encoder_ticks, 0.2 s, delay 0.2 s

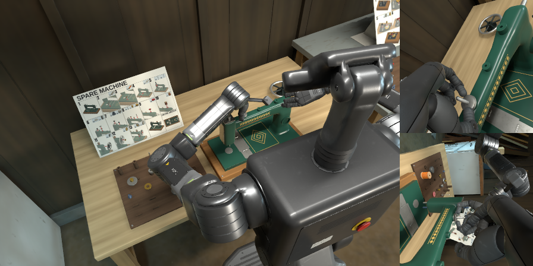R joints 8 62 -7 122 -74 53 85, 400 -213 281, 66 32 -68, -27 94 18, 10, tips 15 29 124, 15 64 125, 6 43 75, -10 40 66, -22 39 59. L joints 59 13 -65 98 37 -78 37, 472 -71 218, 2 -1 -100, -82 57 -3, 10, tips 17 -29 107, 18 -63 108, 6 -45 64, -10 -42 57, -22 -42 52. Torso joints 372. Base. Camera -244 318 1036, 64 -18 -75, -36 -93 -8
2136,2757,1970,3433,1209,2648,3019,10,15,29,124,15,64,125,6,43,75,-10,40,66,-22,39,59,2714,2193,1308,3167,2463,1158,2474,10,17,-29,107,18,-63,108,6,-45,64,-10,-42,57,-22,-42,52,372,0,0,2048

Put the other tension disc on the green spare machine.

2136,2757,1970,3433,1209,2648,3019,10,15,30,124,15,65,126,6,43,75,-10,40,65,-22,39,59,2714,2193,1308,3167,2463,1159,2474,10,17,-28,107,18,-63,108,6,-45,64,-10,-41,58,-22,-42,52,372,0,0,2048
